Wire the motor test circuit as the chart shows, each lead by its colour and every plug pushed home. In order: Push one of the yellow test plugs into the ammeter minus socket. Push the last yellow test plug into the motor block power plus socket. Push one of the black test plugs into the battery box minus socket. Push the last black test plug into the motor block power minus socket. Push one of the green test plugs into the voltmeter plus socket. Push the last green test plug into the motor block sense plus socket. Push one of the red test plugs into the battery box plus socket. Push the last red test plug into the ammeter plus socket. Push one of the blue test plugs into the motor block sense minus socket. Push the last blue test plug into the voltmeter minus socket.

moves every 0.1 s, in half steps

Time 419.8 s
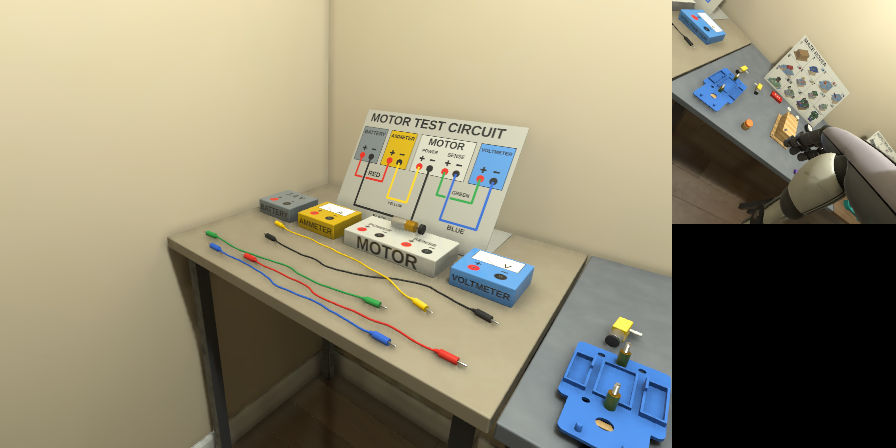C524 R566537264500600500580500559081t513490603i518589604m503589605r489590602e522511181

R498498501
B501502501
B504507502
B509515505
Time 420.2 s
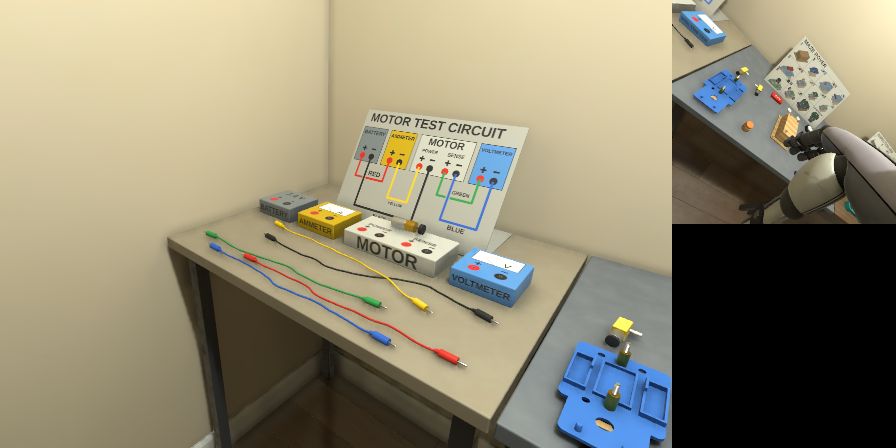C524 R565536266500600501580500560081t513490603i518589604m503589605r489590602e522511183

B513523507
B517530510
B521536512
R499500503 B524542514
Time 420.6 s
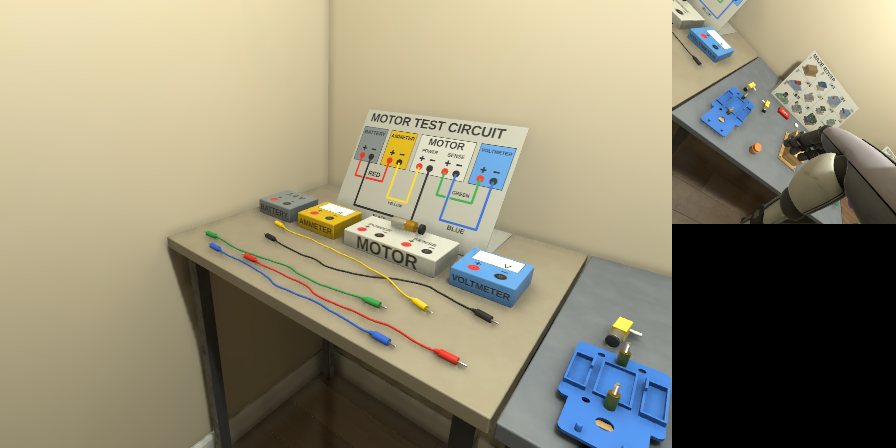C524 R562536287500600500578500562081t513490603i518589604m503589605r489590602e522511200

B527547515
B529551517
B531555518
B533558519
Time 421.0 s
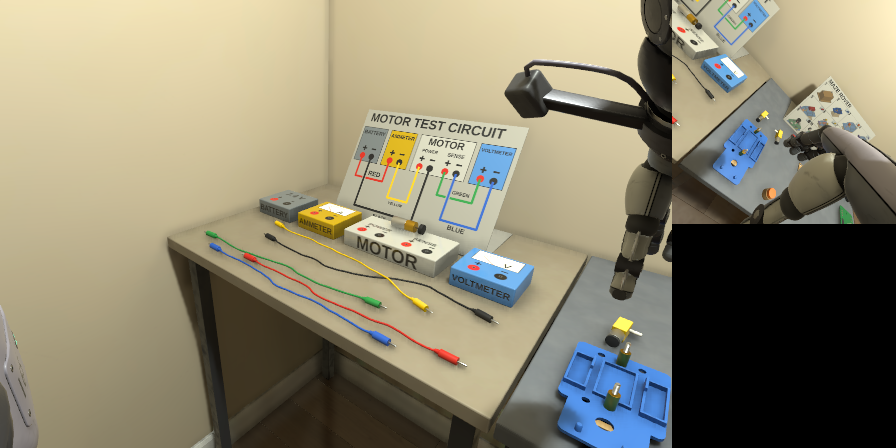C524 R556537320500600500575500566081t513490603i518589604m503589605r489590602e521511230

B534560519
B534561520
B534561520
B534560520
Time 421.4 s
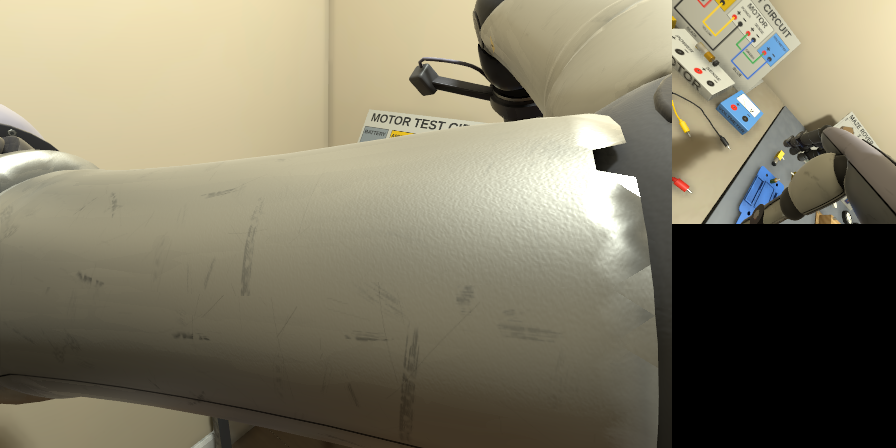C524 R547537358500600500571500571081t513490603i518589604m503589605r489590602e517511265

B533558519
B531555518
B529551517
B526546515
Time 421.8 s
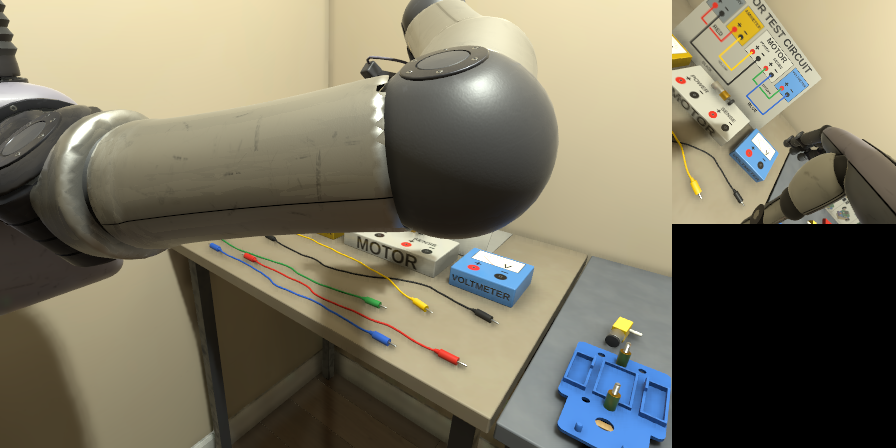C524 R537537392500600500567500574081t513490603i518589604m503589605r489590602e512511298

B523541513
B520535512
B517529510
B513522507
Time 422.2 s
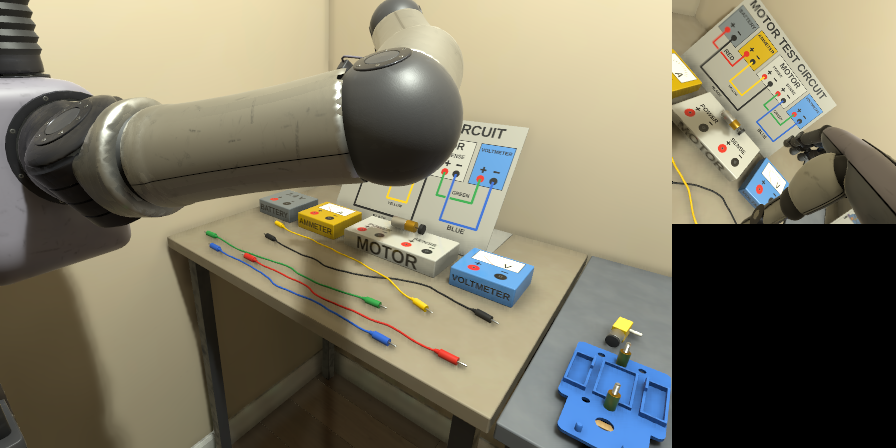C524 R531537410500600500565500576081t513490603i518589604m503589605r489590602e508511319

B508514504
B504506502
hold
hold
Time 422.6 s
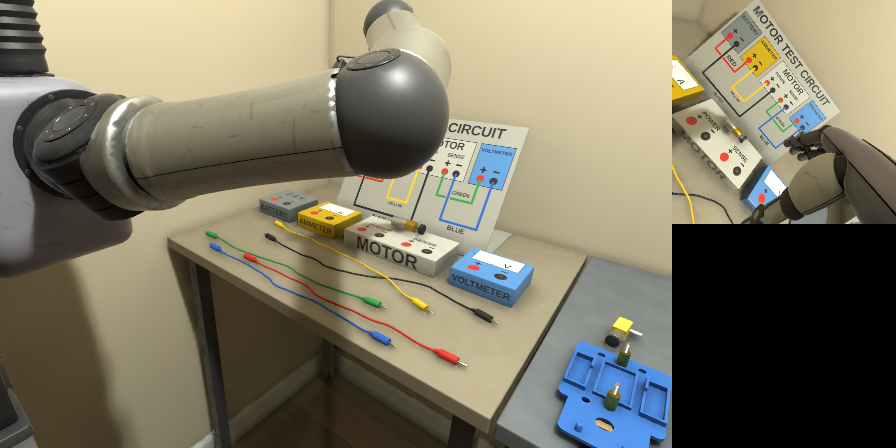C524 R529537415500600500564500577081t513490603i518589604m503589605r489590602e507511324

hold
hold
hold
Rm500498500
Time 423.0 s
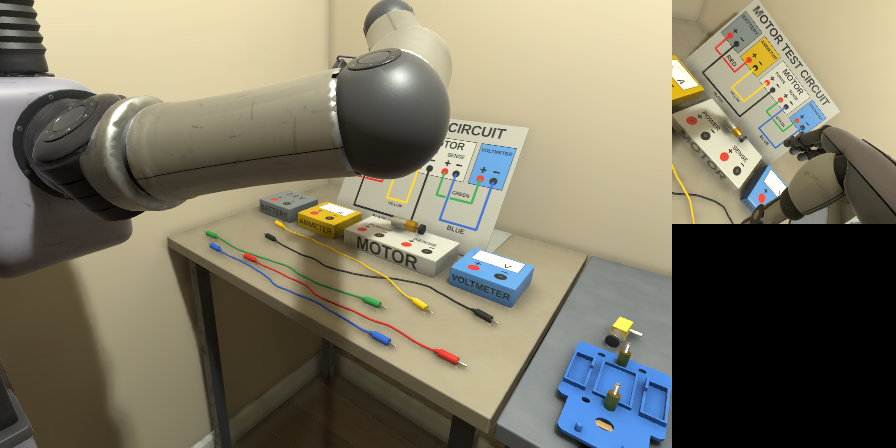C524 R529537415500600500564500577081t513490603i518589604m503589605r489590602e507511324

Ri498500500m500483498r500489501
Ri496500500m500460486r500467495
Ri496500500m501452466r501448474
Ri497500500m502465461r502455458
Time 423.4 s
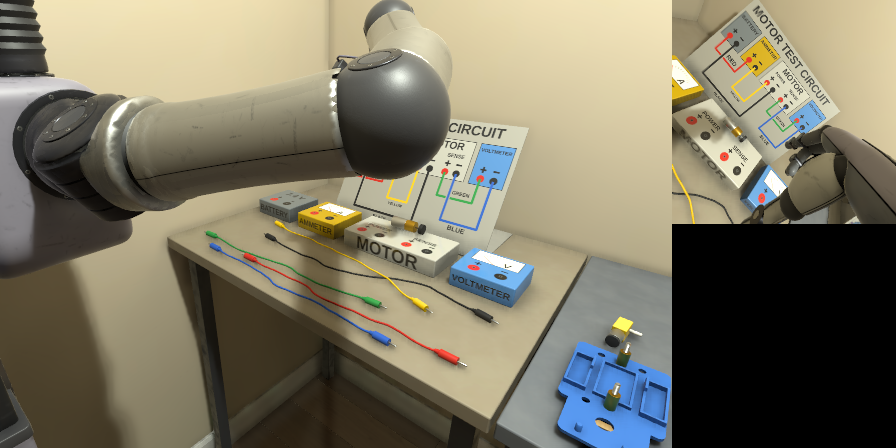C524 R529537415500600500564500577064t513490603i514589604m504544584r490546589e507511324

Rm502485471r502477459
hold
Rm500499496r501501492
Rt500501500i500499500m500500498r500500497
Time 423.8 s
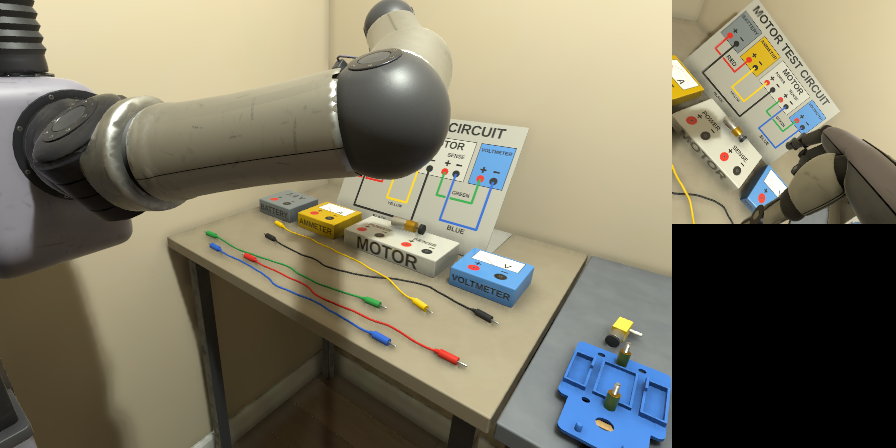C524 R529537415500600500564500577061t513489603i513589604m505537563r492534557e507511324

R489504508500502500500t500508501i499492501m500500499
R479514520502506502500t500511497i500488495
R463526535505512505500t500514491i500485488
R454534549507518507500t500513487i500488487
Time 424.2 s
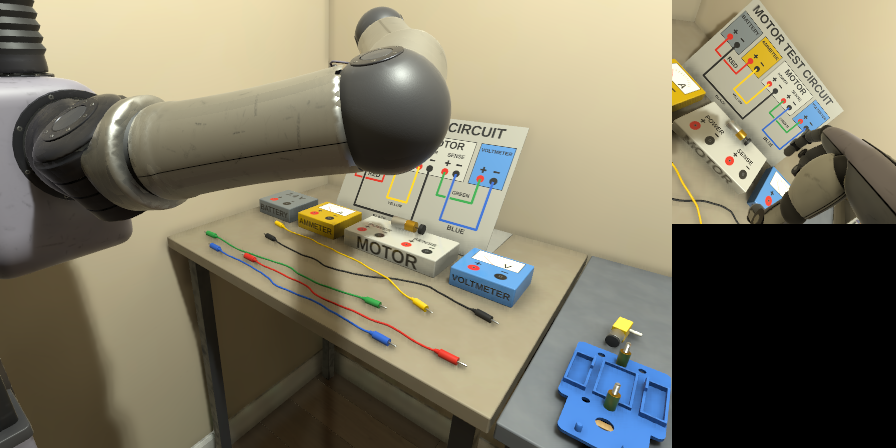C524 R526539418499600501566500575042t513501601i513575600m505537562r492534555e507510326

R442544561510524508500t500511489i500490491
R431552569512528510500t501511494i501490497
R422558577514530512500t501511497i501490499
R419558581516532511500t501506499i501495500
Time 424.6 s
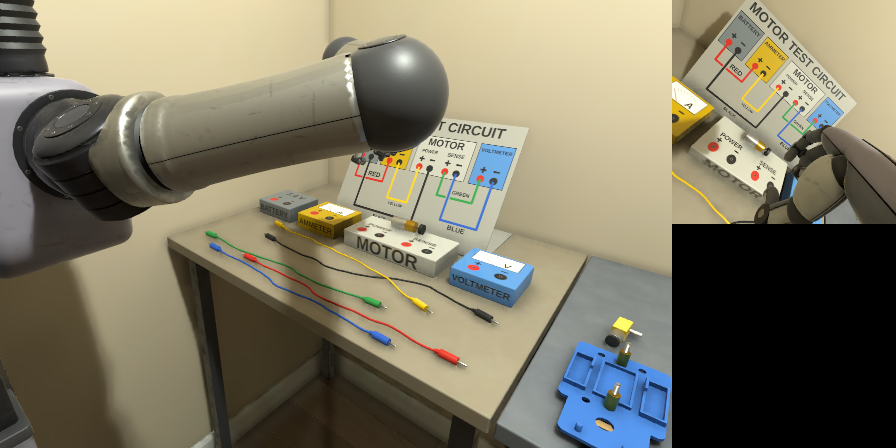C524 R514548430493599509578500562020t514516591i514561591m505537562r492534555e509508335

R416558586516534511500i501496500e509494596
R412558587518534511500i500498500
R410560589518534509500
R410562587518534509500t500503500
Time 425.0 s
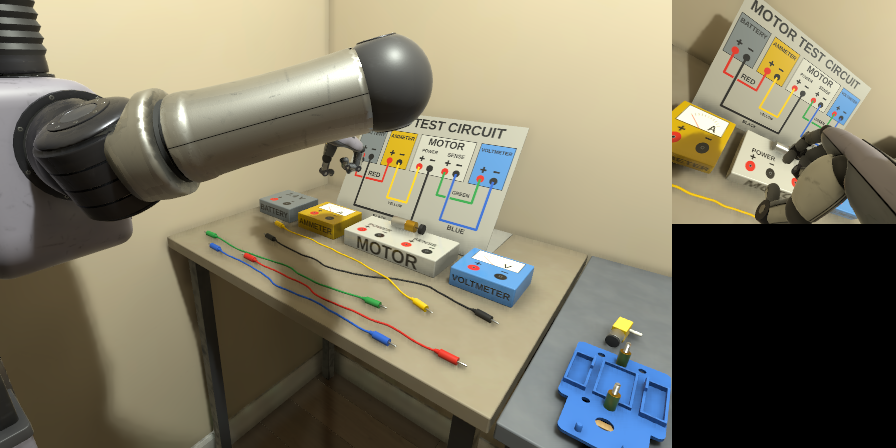C524 R500558445490598520589500546017t514518590i514558591m505537562r492534555e510507352

R412564587519534507500t499501499i500497499
R413562584519534507500t499500500i500499500e475526624
R415562582519534507500t500503499i500497499
R415560582519534505500t500500501i500501501
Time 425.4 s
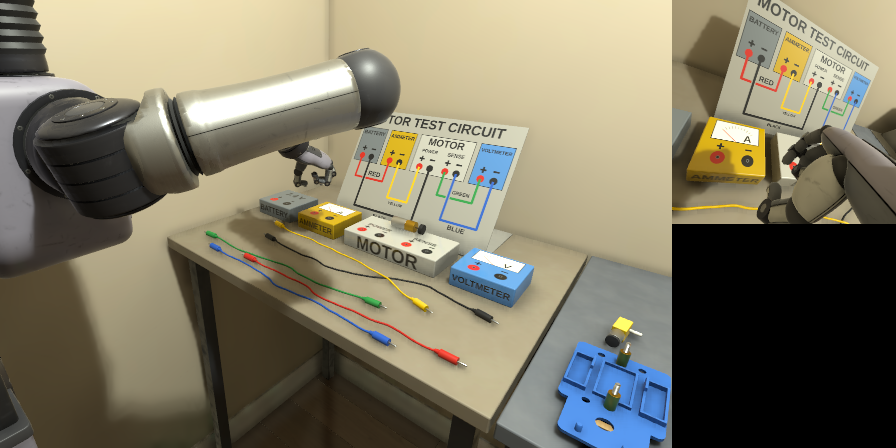C524 R485569459491594532596500527014t514520590i514556591m505537562r492534555e506510373

R413562582521534504500t500502500i500498500
R413564582521534502500i500502501
R416564578521534502500i500501500
R421562571518532501500e421562595
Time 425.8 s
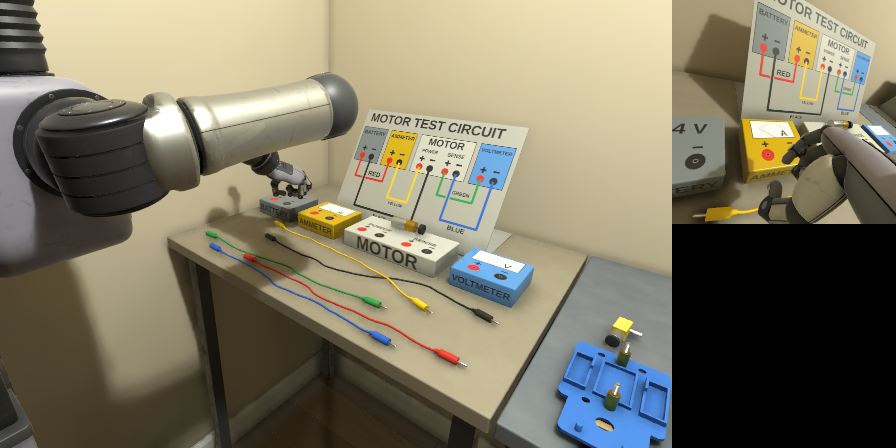C524 R471580473497590543600500508013t514521590i514557592m505537562r492534555e495518393

R431560561516526499500
R442558551514522500500
R460554538
R474552523
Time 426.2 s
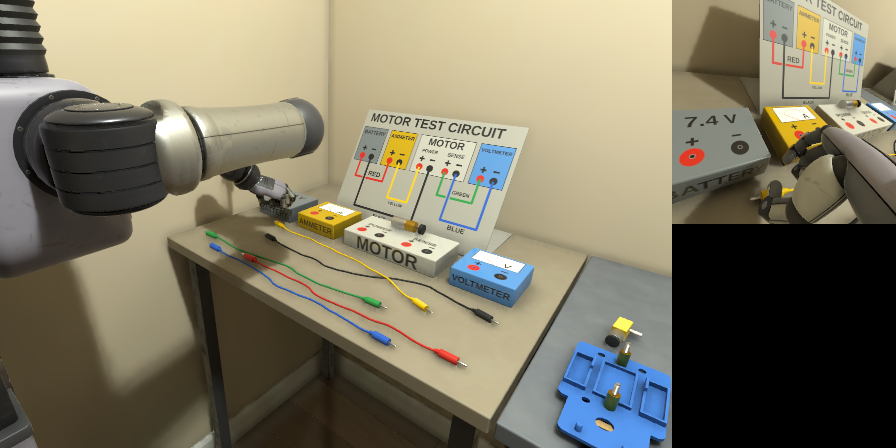C524 R463589481502587549600500496013t514521590i514558592m505537562r492534555e482527404

R488538512502502500500
R494522503
hold
hold
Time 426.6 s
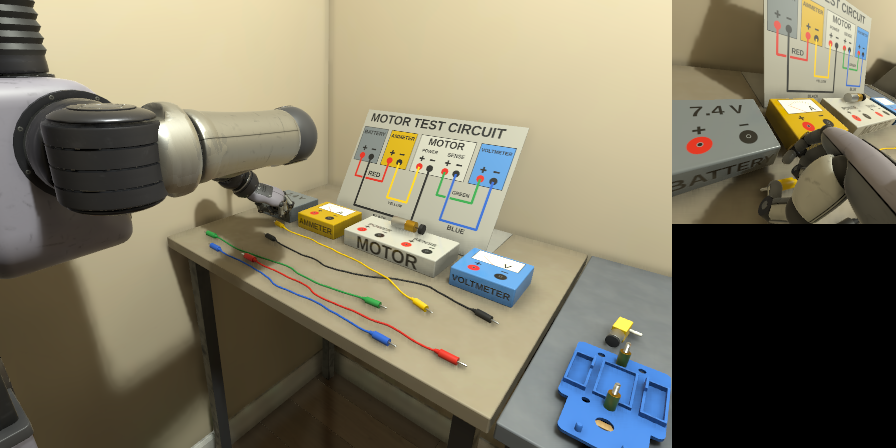C524 R462593482502587550600500496013t514521590i514558592m505537562r492534555e480530406

hold
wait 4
R501514494500502500500t500497500i499503500
R504528489
R504536489
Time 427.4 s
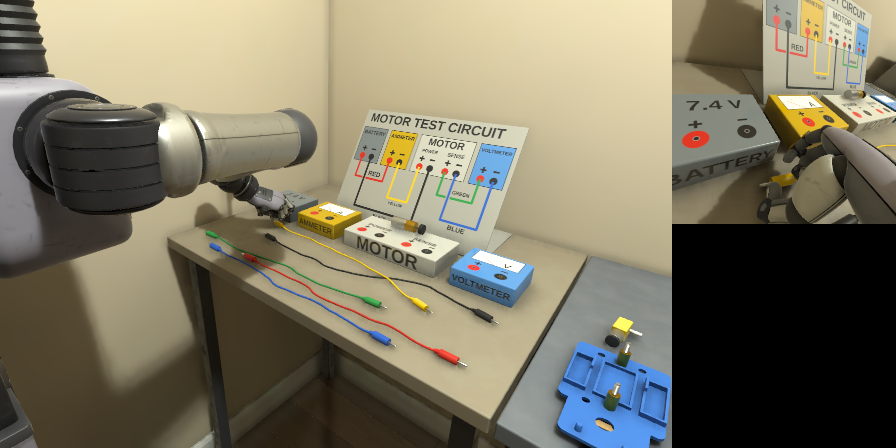C524 R462596481503587550600500495017t514519590i514560592m505537562r492534555e480531406

R503534493
R499528496
R498520498
R495510493502486500500
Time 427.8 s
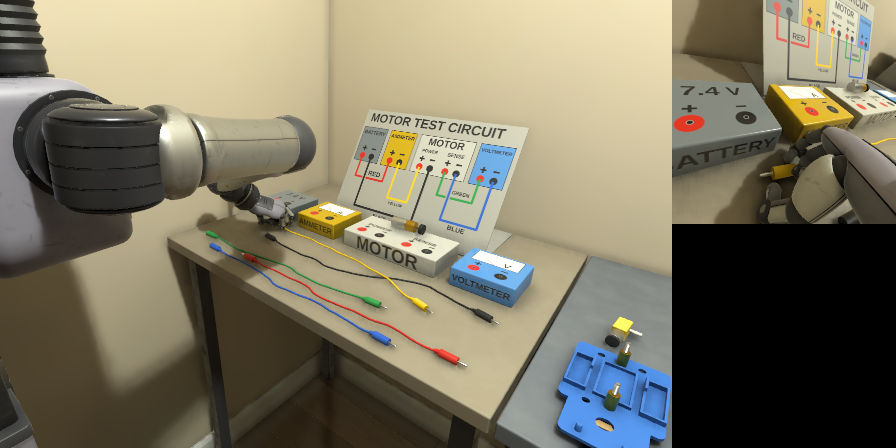C524 R462601481503587550600500495018t514518590i514561592m505537562r492534555e479534406

R492504487502472500500
R490498479500460500500
R490496477500456500500
R490496477500456500500
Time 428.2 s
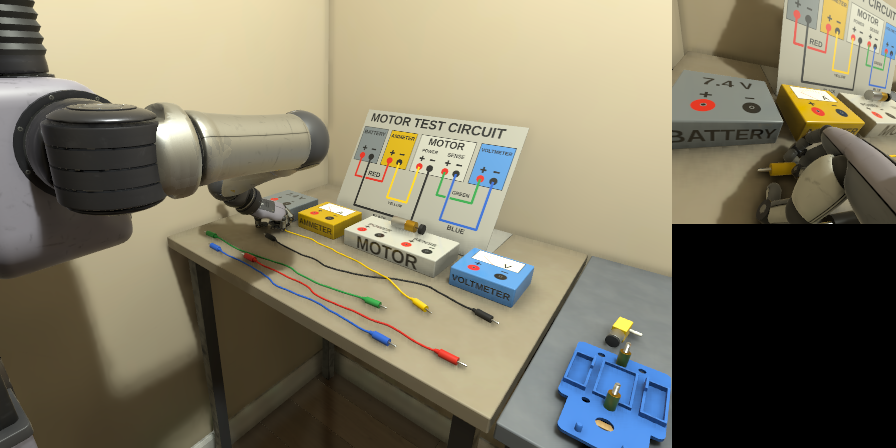C524 R461601478494587550599500514018t514518590i514561592m505537562r492534555e485532402

R490496477500456500500i500499500e541482466
R490498477500456500500t500503500i500497499m500500499r500500499e542486462
R492500477500454500500t501505499i501495498m500500497r500500497
R492498477500454500500t501506499i501494498
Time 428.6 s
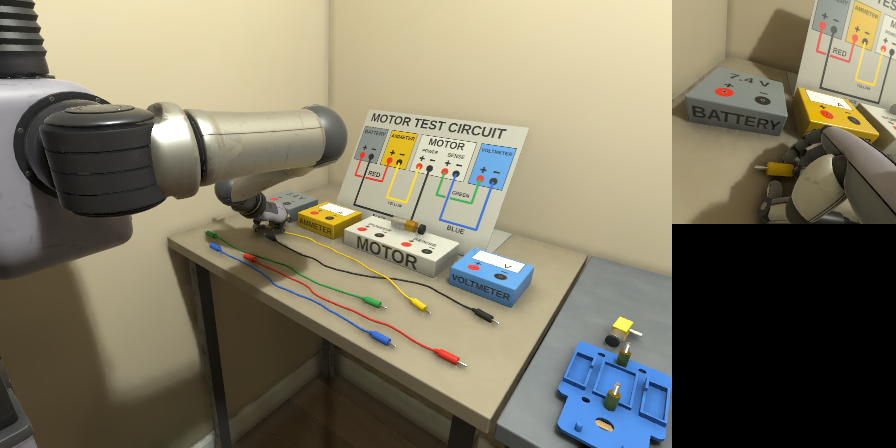C524 R459601475481586547592499539014t514520590i514558591m505537561r492534554e491529397

R492500479500454500500t500503499i500497499m500500497
R495498485500456500500t500499501i500502501m500500502r500500502
R498500488500458500500m500500503r500500503
R501498494500470500500
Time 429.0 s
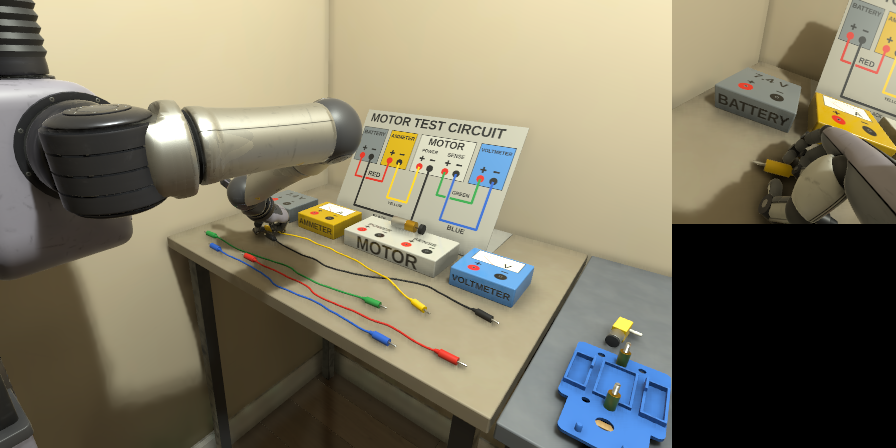C524 R458601471470587540579499561012t514522590i515557591m505536561r492534554e496526392

hold
hold
hold
hold
R502502502500488500500
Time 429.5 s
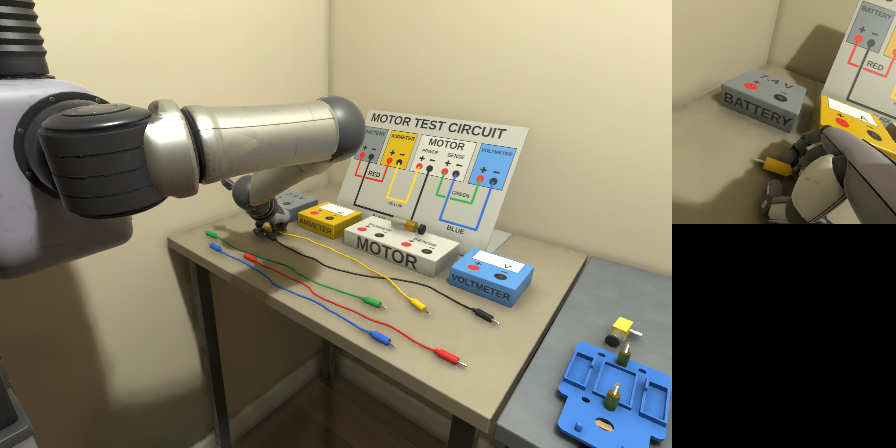C524 R458601471467587538575499566013t514521590i515558591m505537562r492534555e497525390

R505502505500474500500
R508504509500466500500
R508504509500464500500
R505502507500474500500
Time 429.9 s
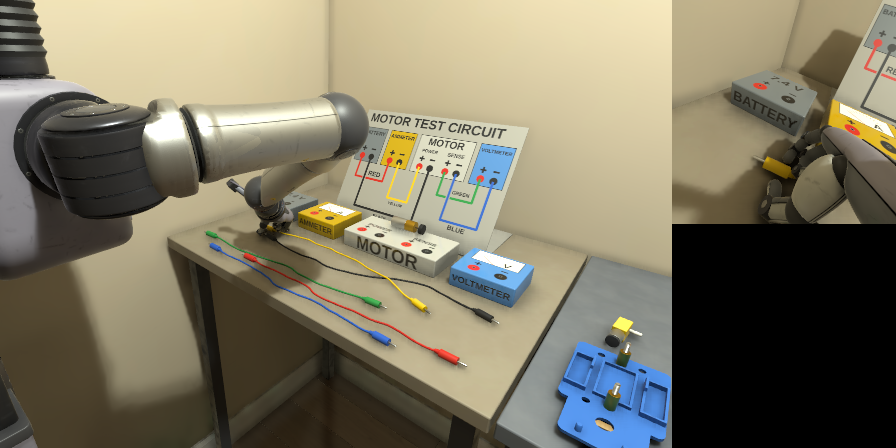C524 R459602472461586532563499578013t514521590i515558591m505537562r492534555e498523389

hold
hold
hold
hold
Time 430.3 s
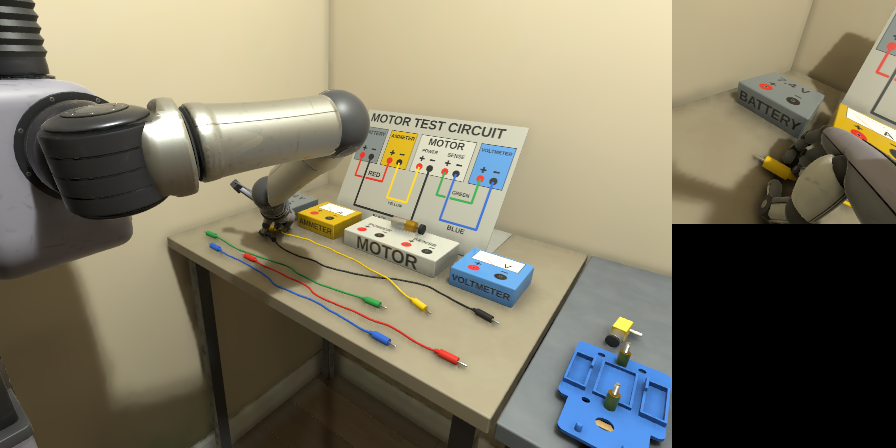C524 R460602472459587529558500581013t514521590i515558591m505537562r492534555e498523389

hold
hold
hold
R498500500
R498502500
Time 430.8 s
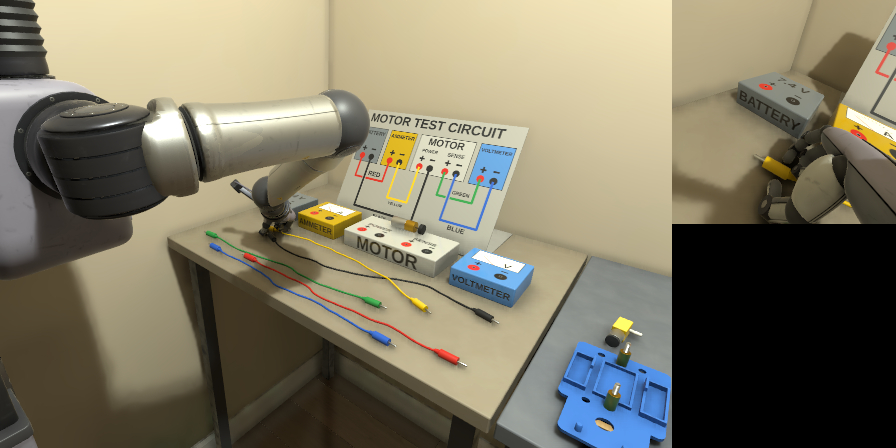C524 R460602473459586530558500581013t514521590i515558591m505537562r492534555e498523389

hold
R498502498
R498502498t500505500i500496501
hold
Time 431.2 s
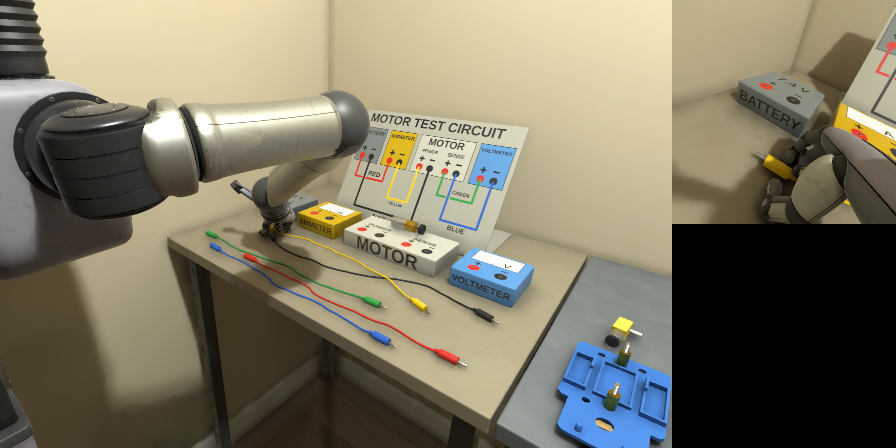C524 R460602472459586530558500581011t515523590i515556592m505537562r492534555e498523389

Ri500495500
Ri501495500
Ri501495500
Rt500501500i501495500
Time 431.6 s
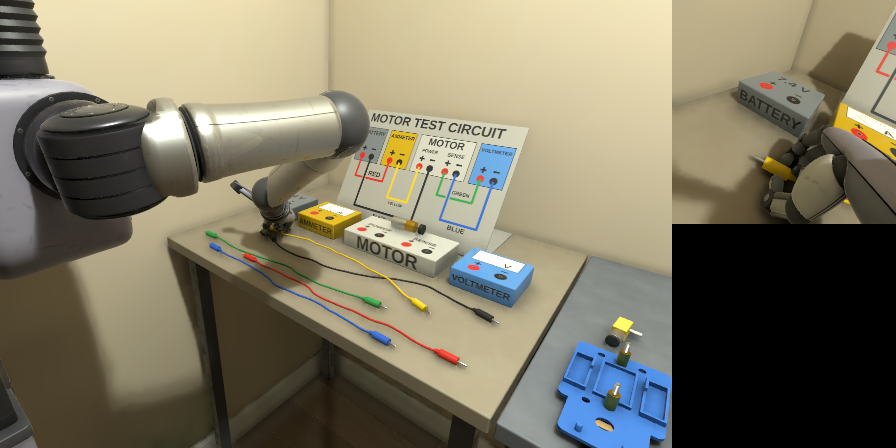C524 R460602472459586530558500581005t515526590i515551592m505536562r492534555e498523389

Rt500502500i500495500
Rt500503500i499500500
Rt500501499i500498499
Rt500506497i501493496m500500498r500500498
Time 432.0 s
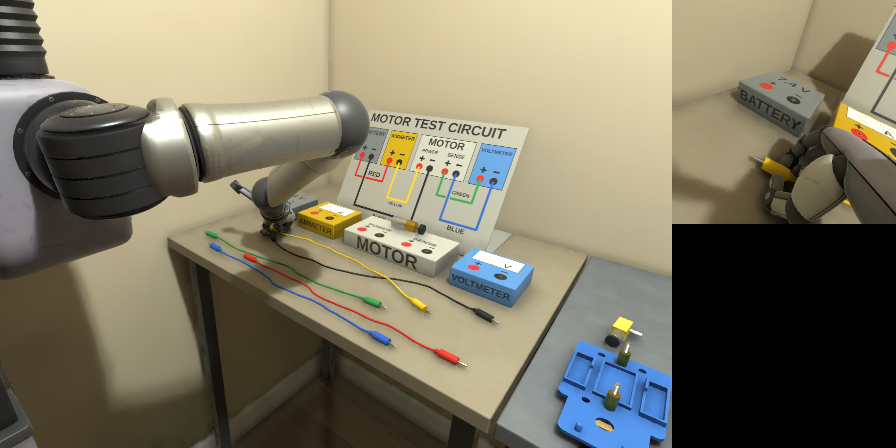C524 R460602472459586530558499581003t515527590i515549592m505537562r492534555e498523389

Rt501511494i503488493m500500497
Rr500500497
R498498500t500508497i501492497m500500497
R500486500t500505498i501495498m500500497r500500498
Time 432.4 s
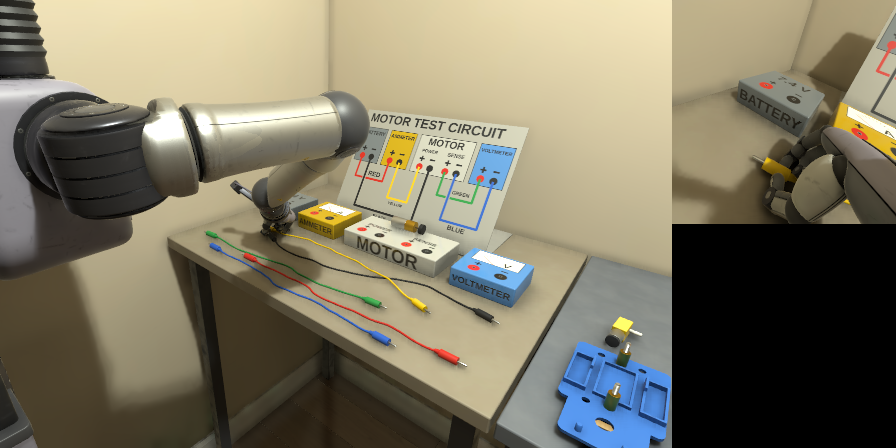C524 R460602472459586530558500581002t515528590i515547591m505537559r492534552e498523389

R500472500500500498500r500500498
R502458500497500492500i501494497m500500497r500500498
R501450496495498483500r500500498
R503448495493496471500
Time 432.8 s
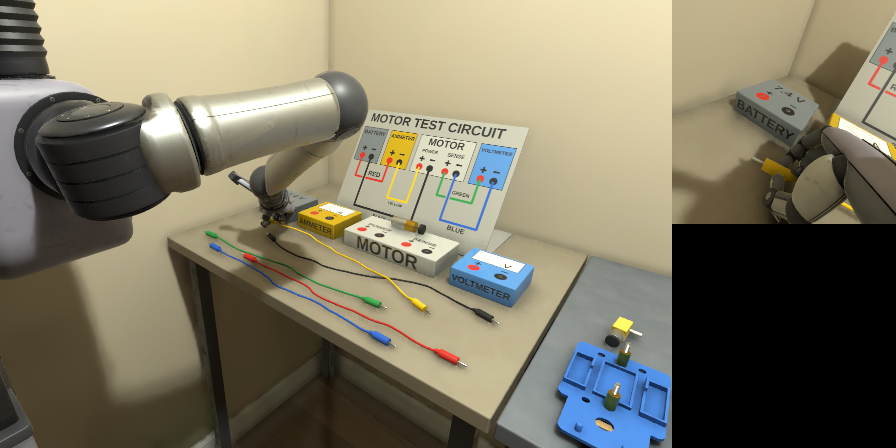C524 R460597472463588528558498581002t515527590i515547591m506537556r492534550e498517389

R505452493491494461500m500500498r500501498
R508456490490494457500
R514460487490492455500
R520462486490490455500m500501499r500501498e466440512
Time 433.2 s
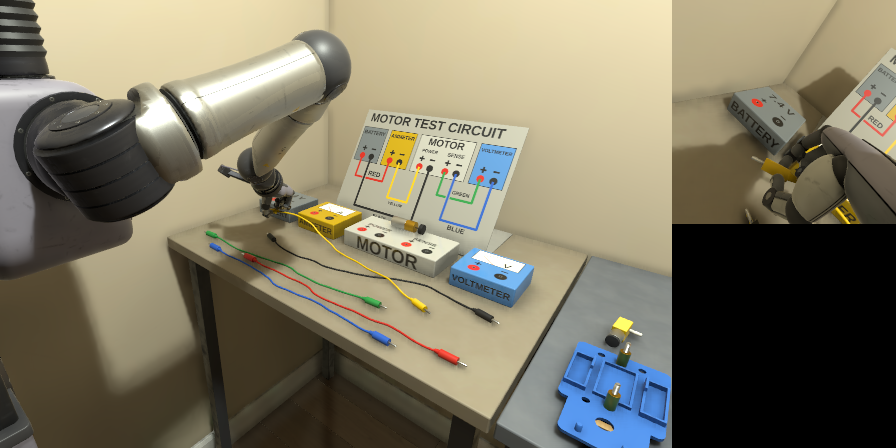C524 R462590471483596523553489584002t515527590i515547591m506537554r492535549e492505392

R524466488488488453500e467446510
R528470487488486455500e467450508
R530476485486486456500e463454509
R530478485486486456500e465458506
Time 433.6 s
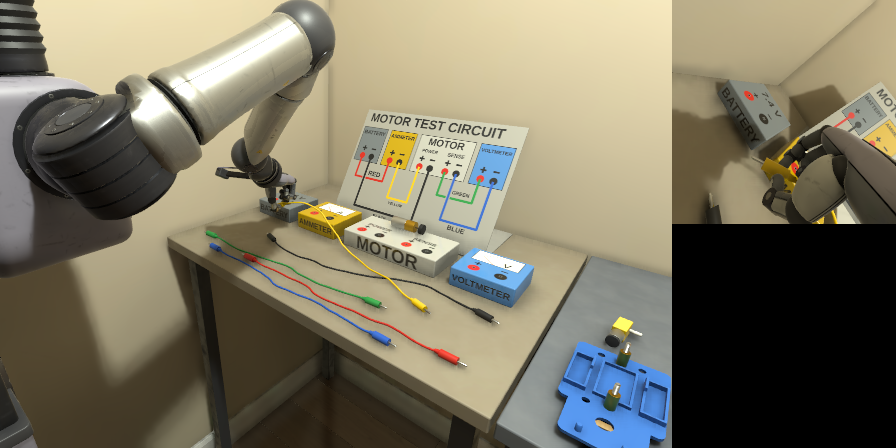C524 R469584468510598516542481589002t515527590i515547591m506538553r492536547e486496393

R532480484486486456500
R534480486484484456500
R536482486484484456500
R538482487482486456500
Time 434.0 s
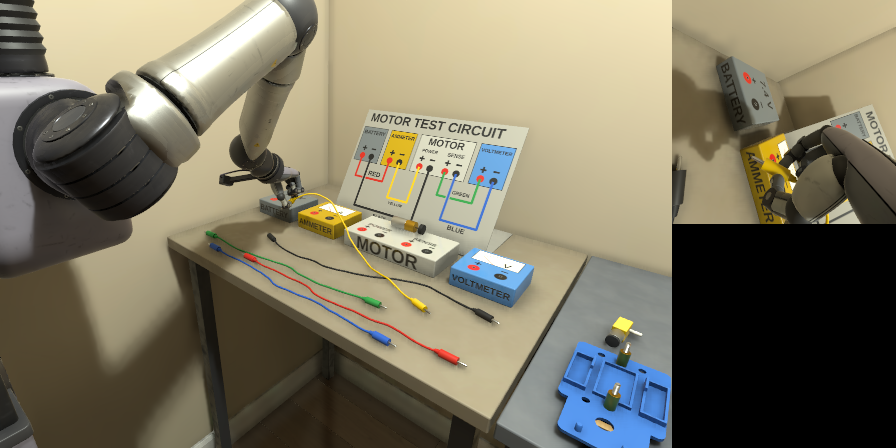C524 R475581466530595511530480593002t515527590i515547591m506538553r492536547e480490394

R536482488483486458500
R537482491481488459500
R537484493481488459500
R538484497480490457500
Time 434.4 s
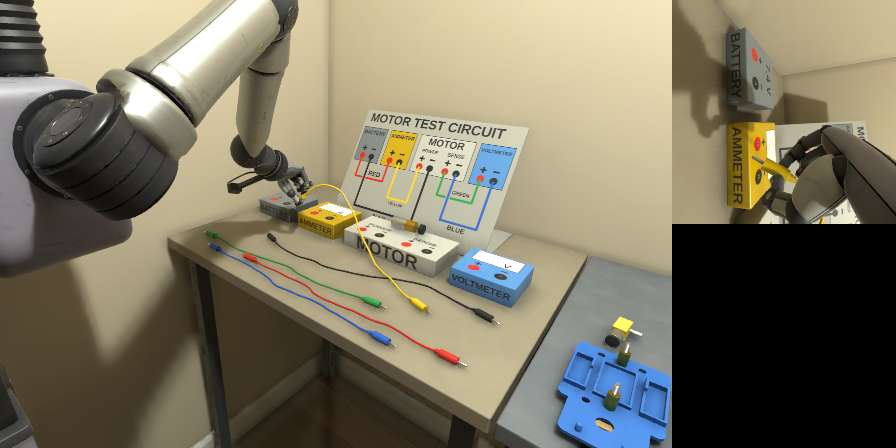C524 R482578464552585504518484597002t515527590i515547591m506538553r492536547e474486396

R539486501480492457500
R538486508480494457500
R537488512480494457500e462510527
R536492518480496457500e473522529
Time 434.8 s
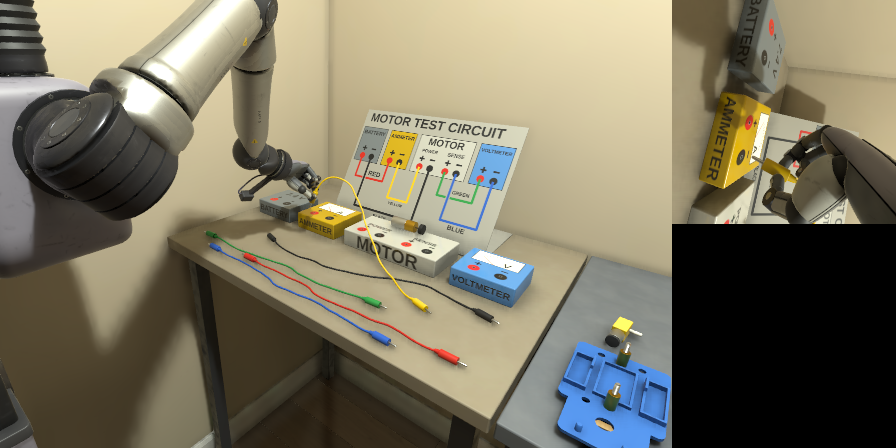C524 R490575465574568498510492599002t515527590i515547591m506538553r492536547e467486399

R534496520480498457500e487536531
R533506525483502460500e501548530
R531514527486502466500e511556529
R527526524490502477500t501507497r500501500e524560522
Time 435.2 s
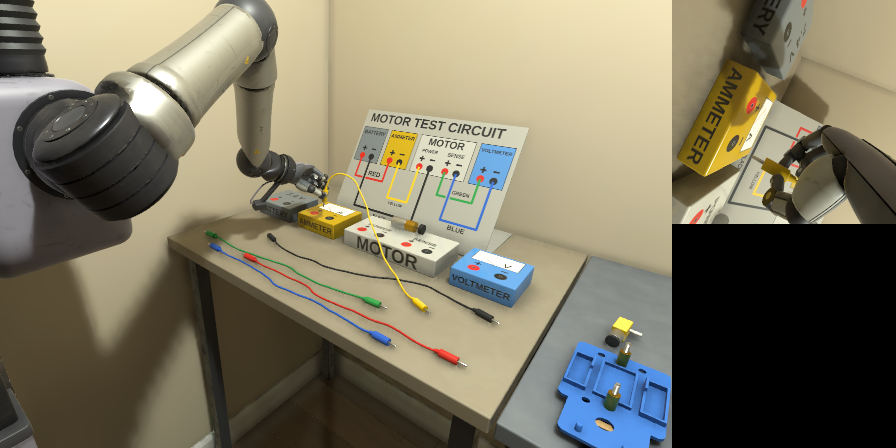C524 R496576469587549492509500600002t515527590i515547591m506538553r492536547e466493404

R519534517t501506498e531556515
R512528508e528542507
R507516503
hold
